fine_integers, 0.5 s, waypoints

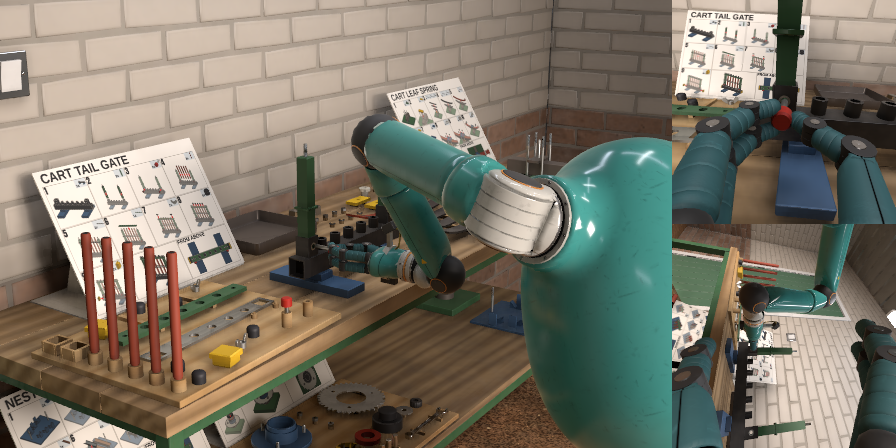R 287 -174 962, 23 95 21, -24 -15 96, 126, tips 0 -75 146, 12 74 147, -12 74 147. L 575 127 947, 95 31 3, 31 -95 0, 7, tips 0 13 144, 12 -11 146, -12 -10 146. Base. Camera -814 1294 1523, 74 -62 -28, -64 -77 -1
28723,-17392,96204,383,17881,21612,12610,0,-7495,14555,1151,7367,14672,-1152,7368,14672,57510,12747,94653,-20184,-3242,-20820,673,0,1343,14438,1151,-1105,14589,-1152,-976,14556,0,0,0

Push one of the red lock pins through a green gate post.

28738,-17395,96234,394,17890,21610,12610,0,-7487,14560,1151,7360,14675,-1151,7360,14675,58059,12982,94612,-20216,-3251,-20789,0,0,-1523,12782,1152,1288,13293,-1152,1293,13289,37,-13,1
